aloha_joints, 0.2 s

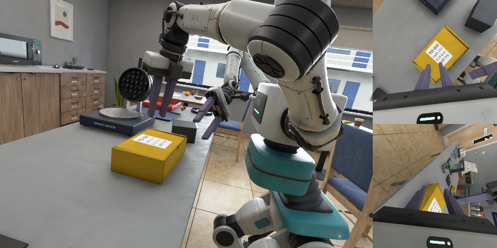R joints 142 18 -125 137 1 -20 65, 326 128 145, 27 83 -48, 50 30 81, 60. L joints 134 49 -109 101 119 -84 6, 461 199 186, 19 -19 -96, -69 -72 1, 27. Torso joints 205. Base. Camera 286 770 319, 14 -96 -25, -97 -18 14
[2.340, 0.851, -1.905, 1.769, 2.079, -1.469, 0.112, 0.21, 2.475, 0.316, -2.180, 2.394, 0.011, -0.348, 1.128, 0.47, 0.205, 0.000, 0.000, 0.000]

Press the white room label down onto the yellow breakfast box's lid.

[2.346, 0.853, -1.900, 1.748, 2.082, -1.492, 0.096, 0.44, 2.474, 0.315, -2.181, 2.394, 0.011, -0.348, 1.128, 0.47, 0.205, 0.000, 0.000, 0.000]
